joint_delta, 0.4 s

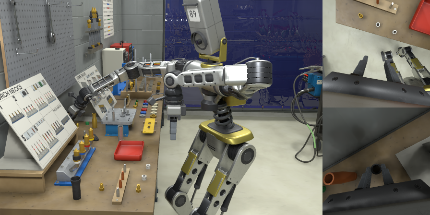R joints 85 52 -114 54 -111 46 68, 593 -555 22, 39 -42 -82, -74 -67 0, 28. L joints 126 54 -121 119 -72 80 30, 375 223 183, 0 0 -100, -46 -89 0, 47. Torso joints 378. Base. Camera 940 1171 618, -46 -84 -29, -88 47 1

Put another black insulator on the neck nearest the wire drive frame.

R568547500630454571544491 L500499500500500500500500 B500500500
